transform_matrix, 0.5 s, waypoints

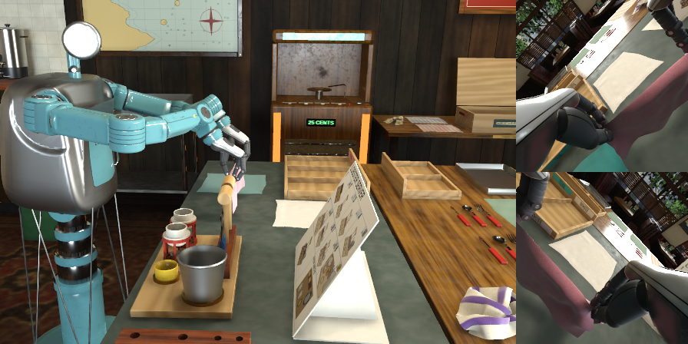R 592 -101 141, -1 -2 -100, 100 2 -1, 0, tips 12 37 124, 21 48 125, 4 52 125. L 592 93 141, 0 1 -100, -100 8 0, 0, tips 17 -43 124, 21 -59 124, 4 -52 126. Base. Camera 747 -1573 601, -5 96 -28, 100 5 1
right matrix: -0.017 1.000 -0.006 0.592 1.000 0.017 -0.018 -0.101 -0.018 -0.007 -1.000 0.141; gripper: 0.000; thumb: 0.012 0.037 0.124; index: 0.021 0.048 0.125; middle: 0.004 0.052 0.125
left matrix: -0.085 -0.996 -0.001 0.592 -0.996 0.085 0.015 0.093 -0.015 0.002 -1.000 0.141; gripper: 0.000; thumb: 0.017 -0.043 0.124; index: 0.021 -0.059 0.124; middle: 0.004 -0.052 0.126
base: 0.000 0.000 0.000

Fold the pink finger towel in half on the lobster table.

right matrix: -0.018 1.000 -0.003 0.600 1.000 0.018 -0.018 -0.101 -0.018 -0.003 -1.000 0.142; thumb: 0.016 0.052 0.119; index: 0.020 0.038 0.121; middle: 0.004 0.048 0.123
left matrix: -0.085 -0.996 0.002 0.599 -0.996 0.085 0.015 0.093 -0.015 -0.001 -1.000 0.142; thumb: 0.017 -0.056 0.120; index: 0.020 -0.055 0.123; middle: 0.004 -0.046 0.123
